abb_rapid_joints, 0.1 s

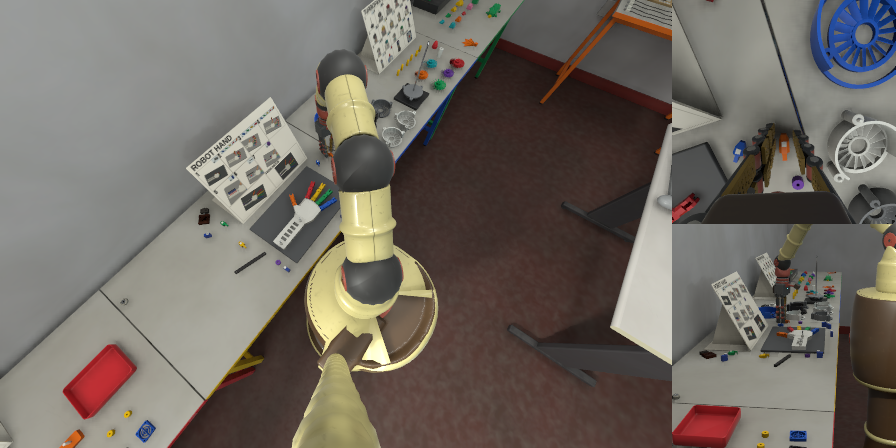R joints 41 48 29 64 0 39 -29, 554 -452 24, 0 1 -100, -22 -98 -1, 28. Torso joints 255. Camera 17 139 974, 26 -31 -92, -77 -64 0
MoveAbsJ [40.9,47.6,29.3,63.6,0.5,39.5,-28.8], vmax, fine, tool0;
g_MoveTo 28.1;
Set_torso [255.0];

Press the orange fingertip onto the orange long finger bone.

MoveAbsJ [40.9,47.6,29.4,63.6,0.5,39.4,-28.8], vmax, fine, tool0;
g_MoveTo 0.1;
